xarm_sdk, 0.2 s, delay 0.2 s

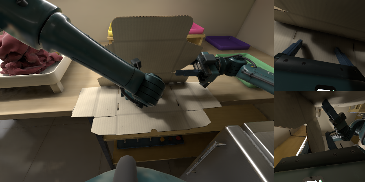R 480 -178 117, 2 100 1, -96 2 -27, 41. L 462 -44 18, 72 1 -69, 1 -100 0, 110. Base. Head -4 42. Camera 112 -6 342, 74 -5 -67, -7 -100 0
right.set_servo_cartesian([480.0, -178.4, 116.8, -88.0, 74.2, 0.9])
right.set_gripper_position(315)
left.set_servo_cartesian([462.3, -44.0, 18.2, 180.0, -46.0, 0.7])
left.set_gripper_position(850)
base.move(0.0, 0.0, 0.0)
head.move(-4.0, 41.9)

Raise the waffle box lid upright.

right.set_servo_cartesian([465.9, -178.0, 102.4, -88.4, 68.6, 0.5])
right.set_gripper_position(312)
left.set_servo_cartesian([461.6, -43.1, 10.4, 180.0, -44.9, 0.7])
base.move(0.0, 0.1, 0.0)
